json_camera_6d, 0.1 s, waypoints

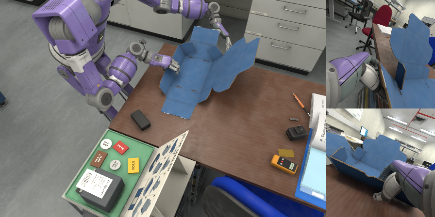R 46 -200 1382, 46 45 77, 85 2 -52, 46, tips 15 16 124, 21 77 126, 4 78 125, -12 78 121. L 296 -333 1477, -38 92 -2, -92 -38 11, 96, tips 15 12 123, 21 -106 124, 4 -107 125, -13 -107 122. Base. Camera 1771, -4 -60 -80
{"right": {"position": [0.046, -0.200, 1.382], "rotation": [0.247, -0.894, 0.374, 0.852, 0.016, -0.523], "gripper": 0.046, "thumb": [0.015, 0.016, 0.124], "index": [0.021, 0.077, 0.126], "middle": [0.004, 0.078, 0.125], "ring": [-0.012, 0.078, 0.121]}, "left": {"position": [0.296, -0.333, 1.477], "rotation": [-0.095, -0.062, -0.994, -0.919, -0.379, 0.111], "gripper": 0.096, "thumb": [0.015, 0.012, 0.123], "index": [0.021, -0.106, 0.124], "middle": [0.004, -0.107, 0.125], "ring": [-0.013, -0.107, 0.122]}, "base": [0.000, 0.000, 0.000]}

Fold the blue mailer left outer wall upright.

{"right": {"position": [0.046, -0.200, 1.382], "rotation": [0.247, -0.894, 0.373, 0.852, 0.017, -0.523], "gripper": 0.041, "thumb": [0.015, 0.021, 0.124], "index": [0.021, 0.071, 0.126], "middle": [0.004, 0.073, 0.125], "ring": [-0.012, 0.073, 0.121]}, "left": {"position": [0.296, -0.333, 1.477], "rotation": [-0.095, -0.062, -0.994, -0.919, -0.379, 0.111], "gripper": 0.096, "thumb": [0.015, 0.012, 0.124], "index": [0.021, -0.106, 0.124], "middle": [0.004, -0.107, 0.125], "ring": [-0.012, -0.106, 0.122]}, "base": [0.000, 0.000, 0.000]}
